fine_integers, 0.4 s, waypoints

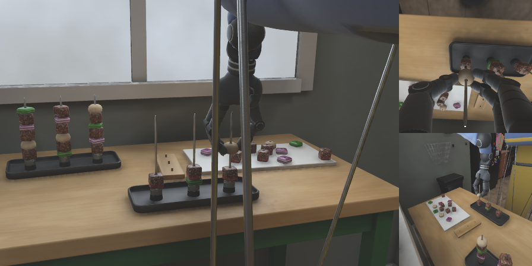R 618 -108 128, 23 -3 -97, 11 99 0, 26, tips 0 -26 176, 15 24 178, -15 22 178. Camera -246 346 414, 89 -38 -26, -39 -92 2
61809,-10769,12842,1535,29079,-213,2598,0,-2568,17611,1517,2400,17763,-1517,2160,17792

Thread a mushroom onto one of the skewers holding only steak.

61580,-10677,9046,1481,28081,-220,2571,0,-2699,17617,1517,2472,17752,-1517,2252,17791
